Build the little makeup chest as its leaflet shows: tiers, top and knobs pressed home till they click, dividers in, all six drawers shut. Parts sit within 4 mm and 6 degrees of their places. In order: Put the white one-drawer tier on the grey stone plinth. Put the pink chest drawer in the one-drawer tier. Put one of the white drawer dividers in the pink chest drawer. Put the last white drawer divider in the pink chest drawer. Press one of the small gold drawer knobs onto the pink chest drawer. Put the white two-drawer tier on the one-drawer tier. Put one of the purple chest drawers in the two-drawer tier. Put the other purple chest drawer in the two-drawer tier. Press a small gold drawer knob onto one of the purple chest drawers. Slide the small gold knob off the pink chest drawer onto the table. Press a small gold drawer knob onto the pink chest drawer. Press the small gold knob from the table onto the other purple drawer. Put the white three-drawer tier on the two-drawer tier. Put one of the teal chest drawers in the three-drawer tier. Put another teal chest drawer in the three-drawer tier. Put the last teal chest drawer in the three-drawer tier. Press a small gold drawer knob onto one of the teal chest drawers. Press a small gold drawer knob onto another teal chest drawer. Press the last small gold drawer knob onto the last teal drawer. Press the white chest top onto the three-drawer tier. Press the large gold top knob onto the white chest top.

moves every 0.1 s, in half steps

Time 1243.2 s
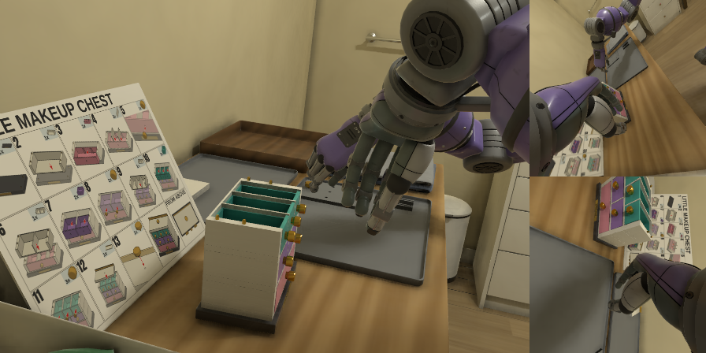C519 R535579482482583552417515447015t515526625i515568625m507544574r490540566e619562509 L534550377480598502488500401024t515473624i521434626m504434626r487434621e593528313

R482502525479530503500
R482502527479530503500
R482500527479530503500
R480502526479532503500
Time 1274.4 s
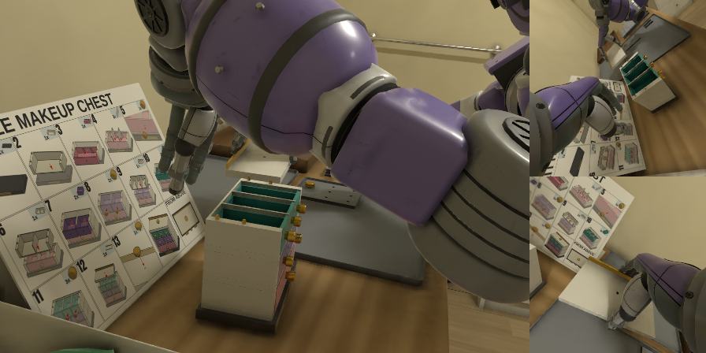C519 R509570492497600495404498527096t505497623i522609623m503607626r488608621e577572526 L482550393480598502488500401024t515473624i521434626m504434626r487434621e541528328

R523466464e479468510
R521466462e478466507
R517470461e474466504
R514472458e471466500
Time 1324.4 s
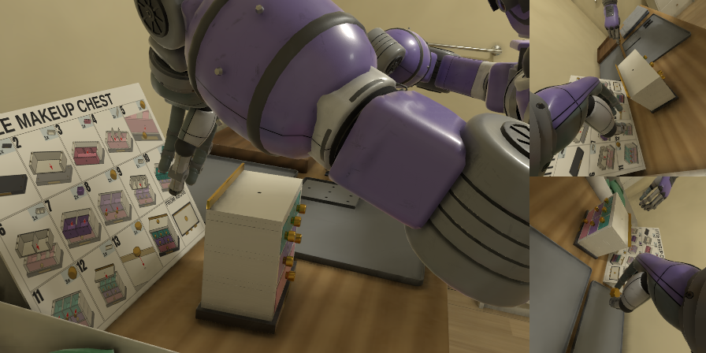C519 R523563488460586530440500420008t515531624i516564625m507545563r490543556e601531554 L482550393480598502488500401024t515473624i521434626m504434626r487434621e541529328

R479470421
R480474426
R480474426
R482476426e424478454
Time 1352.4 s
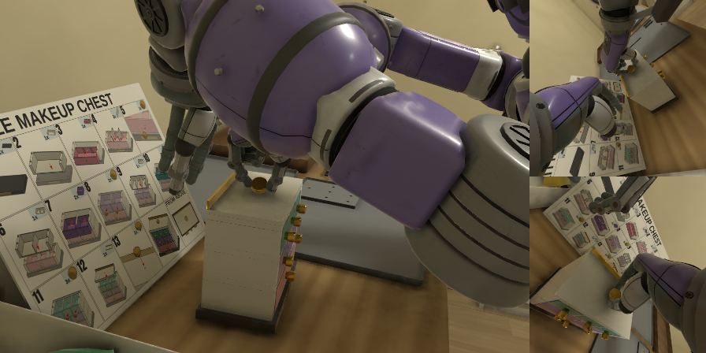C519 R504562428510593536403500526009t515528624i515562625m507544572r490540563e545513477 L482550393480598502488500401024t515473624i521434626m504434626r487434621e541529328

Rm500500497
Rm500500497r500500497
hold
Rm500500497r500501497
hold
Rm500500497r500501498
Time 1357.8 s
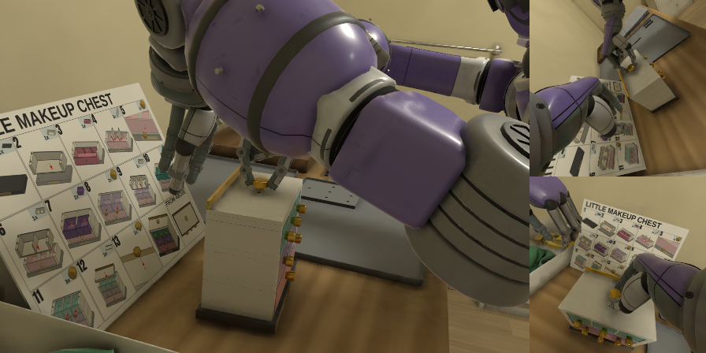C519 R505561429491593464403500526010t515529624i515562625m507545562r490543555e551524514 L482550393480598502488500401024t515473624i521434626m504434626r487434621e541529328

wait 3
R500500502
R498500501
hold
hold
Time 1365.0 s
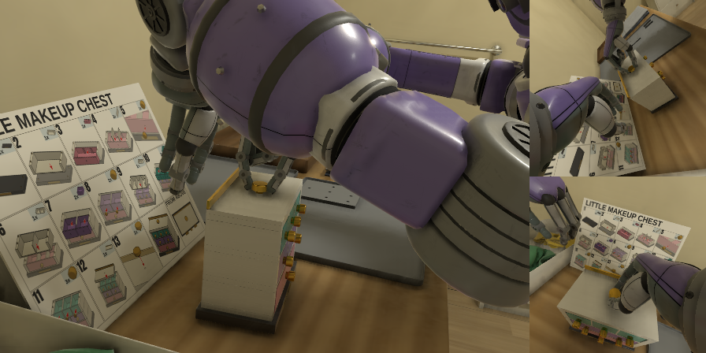C519 R505563430490593464403500525009t517529624i516561625m507545562r490543556e552526514 L482550393480598502488500401024t515473624i521434626m504434626r487434621e541529328

R500510498
R500508498
R500506498
R500504498500500500500
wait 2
Rt501516496i502484495
R500504500t501515496i502485495
Rt500514497i501486496
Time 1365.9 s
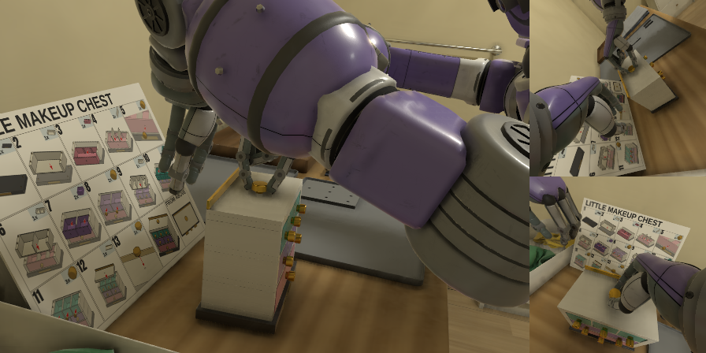C519 R505563429490593464403499525009t516529624i515561625m507545562r490543556e551526514 L482550393480598502488500401024t515473624i521434626m504434626r487434621e541529328

Rt500513497i501487496
hold
Rt501512497i502488496
hold
R500504500
hold
R500504498
hold
hold
R500502500
hold
hold
R500500498
hold
hold
R500498500
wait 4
R500498500
R500496500
hold
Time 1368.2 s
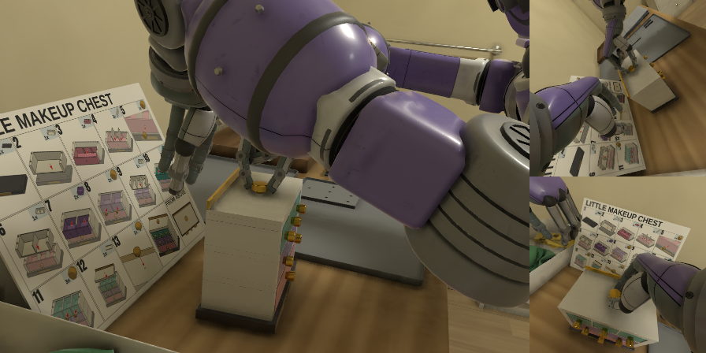C519 R505563429490593464403500525009t516529624i515561625m507545562r490543556e551525514 L482550393480598502488500401024t515473624i521434626m504434626r487434621e541529328

Rt501512497i502489497
hold
hold
R500498500
R500500500
R500502500
R500502500
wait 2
Rt501506499i501494499
Rt499500500i500499500
Rt500499500i500501500
Rt500499500i500502500
Rt500498500i500502500
Rt500497500i500503500
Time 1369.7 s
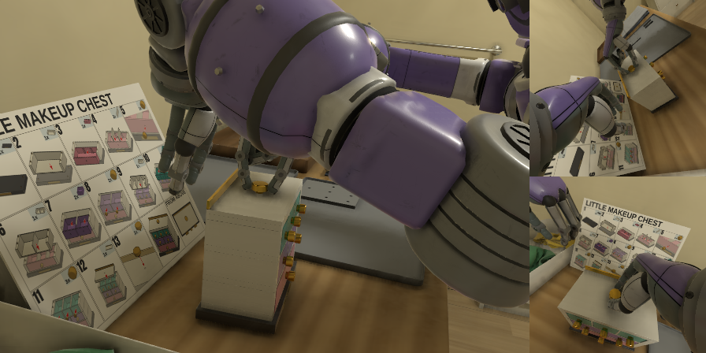C519 R505563429490593464403500526013t515527625i516564626m507545562r490543556e551526514 L482550393480598502488500401024t515473624i521434626m504434626r487434621e541529328

Rt500491500i500509500m500499504r500499504
Rt500484499i500514499m500499506r500498506
Rt499483499m499500506r500497507
Ri499507500m499500506r500499505
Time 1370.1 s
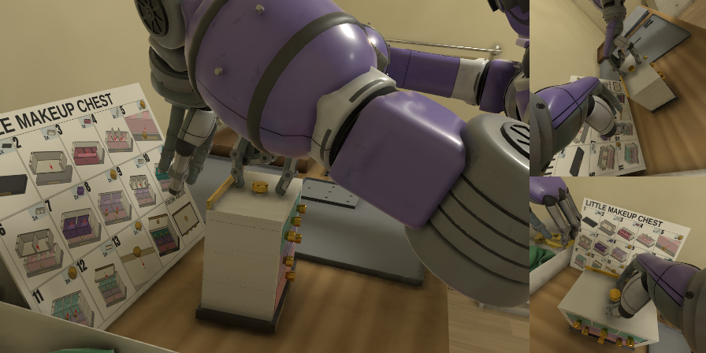C519 R505563429490593464403500526033t515513624i516577625m507544568r490541562e551526514 L482550393480598502488500401024t515473624i521434626m504434626r487434621e541529328

Rt499500500m499500506r500499504
Rt500505500r500500502
hold
Rm500500501
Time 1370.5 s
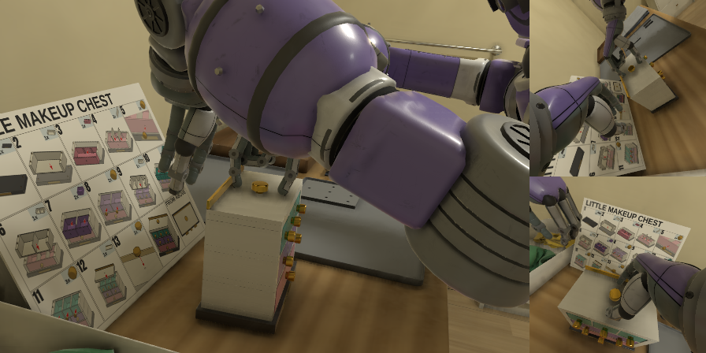C519 R505563429490593464403500525033t515513624i515579626m506544574r490540566e551526514 L482550393480598502488500401024t515473624i521434626m504434626r487434621e541529328

hold
hold
R500496500t500501501
R500488502e502486500
R500478502
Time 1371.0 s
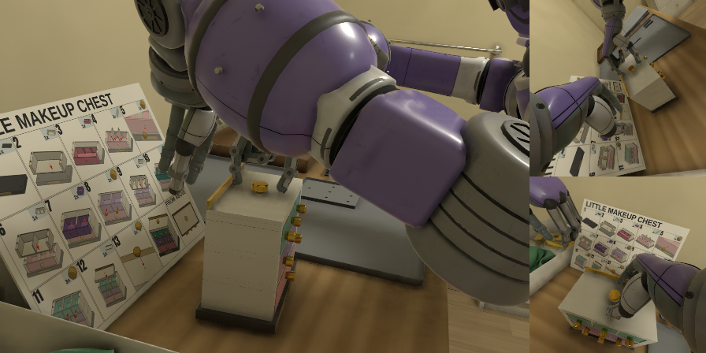C519 R505562429490593464403500525032t515514625i515579626m506544574r490540566e552525514 L482550393480598502488500401024t515473624i521434626m504434626r487434621e541529328

R499470504
R501466504
R501466504
R501470504
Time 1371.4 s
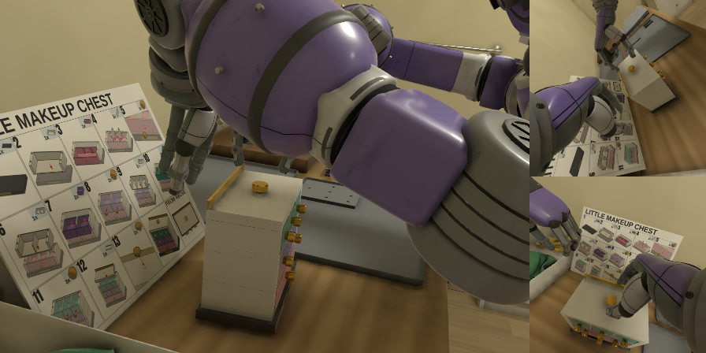C519 R505554430490593464403500526032t515515625i515579626m506544574r490540566e552521514 L482550393480598502488500401024t515473624i521434626m504434626r487434621e541528328

R501478502
R501488502
hold
R500498500
hold
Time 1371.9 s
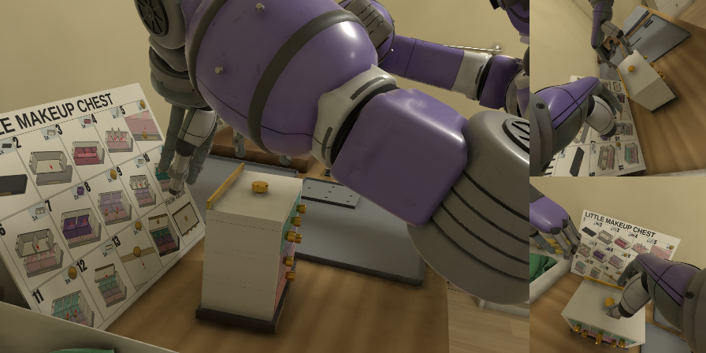C519 R505552431490593464403500526032t515515625i515579626m506544574r490540566e552519515 L482550393480598502488500401024t515473624i521434626m504434626r487434621e541528328

hold
hold
R507494512t500494500i500505500 L508494494t500505500i500495500m500494500r501494500
R519486525t500489500i500511500 L518488486t500511500i500489500m500489500r501489500
R528480539t500484500i500516500e524484540 L527482480t501516500i500485500m500484500r500487500
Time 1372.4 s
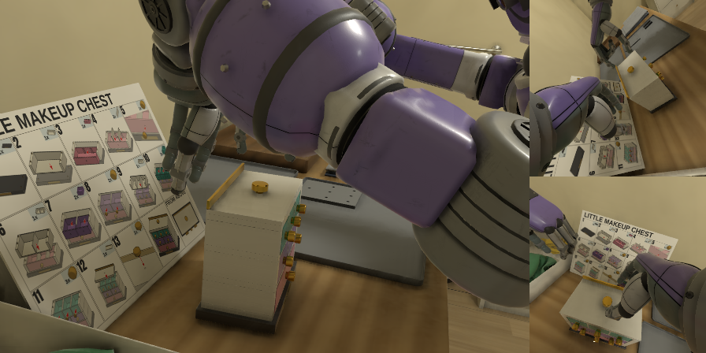C519 R507550433490593464403500525040t515509625i515584626m506544574r490540566e554519517 L484549391480598502488500401034t514477624i521429626m504429626r488428622e543528327

R534478547t500483499i500516499 L532480477t501518500i500483500m500483500r500485500
R536480549502494499500t500483498i500515498 L533482475t500518500i500483500m500483500r500483500
R535484545506488499500 L530486478t500518500i500483500m500483500r500483500
R532496540508482500500 L527490482t500517499i500483499m500483500r500484500
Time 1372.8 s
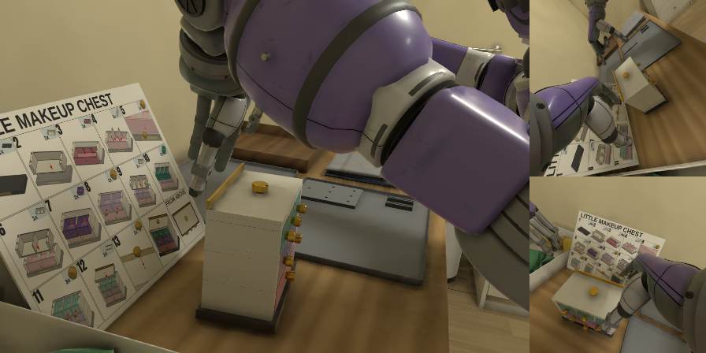C519 R514546443491593465402499522070t515489623i515605624m506544574r490540566e561517527 L491546386479598502488500401078t515500625i521406626m504407626r488407622e548528323

R531502536510478500500 L524492485t500512498i500488498m500487499r500486500
R531504536510476500500 L520494484
R529502533510476500500 L520496484
R529502533510476500500 L522494483
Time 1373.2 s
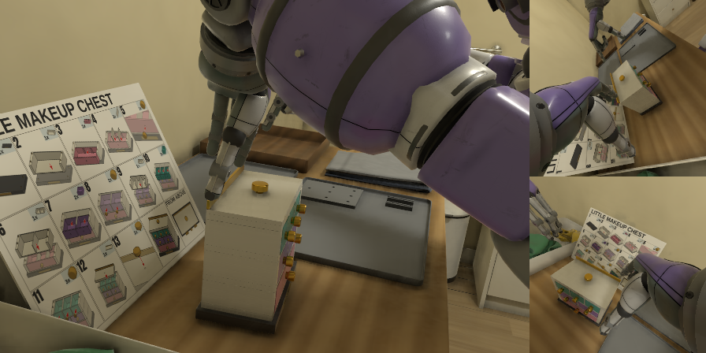C519 R521547451496596471400497505072t515487623i515605624m506544574r490540566e568518535 L495544383479598502488500401096t515511623i521395624m504394625r488394622e553527320

R531502534510476500500e539500536 L523492481t500501500
R531502534510478500500 L522494483
R531502536510478500500 L522496483
R533504536510478500500 L522496485
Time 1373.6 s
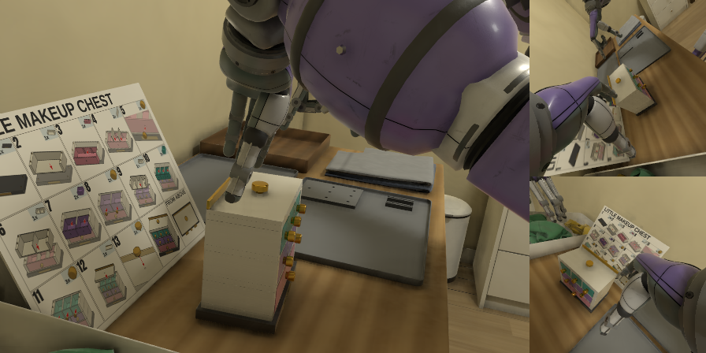C519 R528547459500598478401497488072t515487623i515605624m506544574r490540566e577519542 L500543379479598502488500401096t515513623i521394624m504394625r488393622e558526317

R533502536508476500500 L522494485
R533504536510476500500 L522494485
R531502536510476500500 L522492485
R529502533510478500500 L522494485
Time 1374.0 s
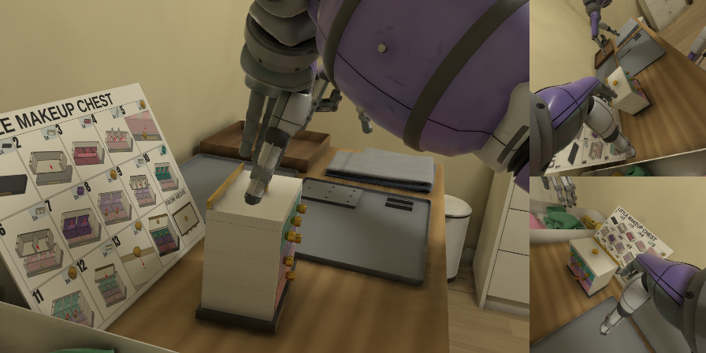C519 R535548466502599486405498470072t515487623i515605624m506544574r490540566e586520548 L505541376479598502488500401096t515512623i521394624m504394625r488393622e563525314

R527502533510478500500 L522496487
R523502526508482500500 L517496488
R516500518504488499500 L510496490
R508500510502494499500 L505498495
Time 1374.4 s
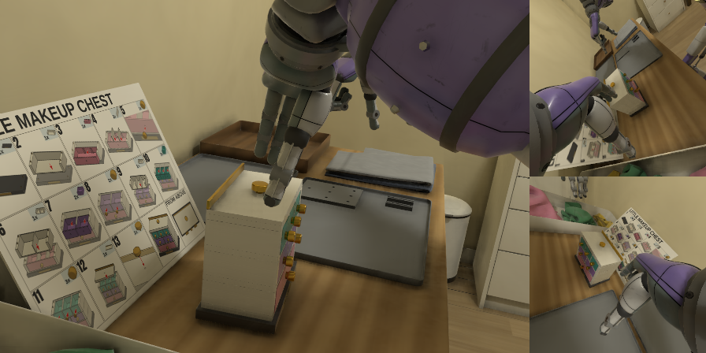C519 R540548472503600492409499458072t515487623i515605624m506544574r490540566e594522552 L509541373479598502488500401096t515512623i521394624m504394625r488393622e567525313

hold
hold
hold
hold
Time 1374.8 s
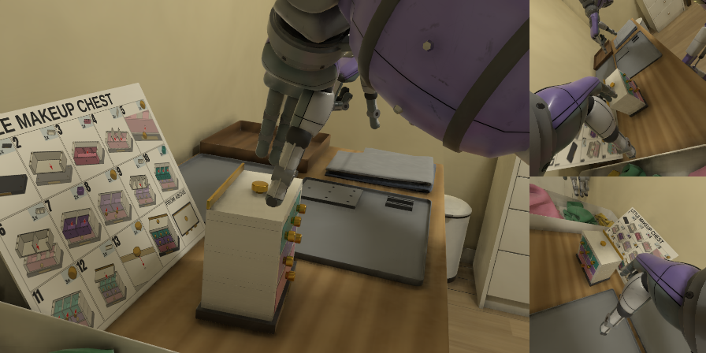C519 R540548473504600492410500457072t515487623i515605624m506544574r490540566e594522552 L509540373480598502488500401096t515512623i521394624m504394625r488393622e567525313

hold
hold
hold
hold
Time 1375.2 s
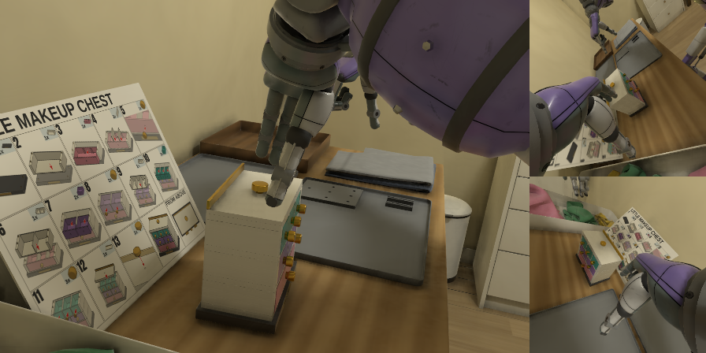C519 R540548473504600492410500457072t515487623i515605624m506544574r490540566e594522552 L509540373480598502488500401096t515512623i521394624m504394625r488393622e567525313

hold
hold
hold
hold
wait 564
done
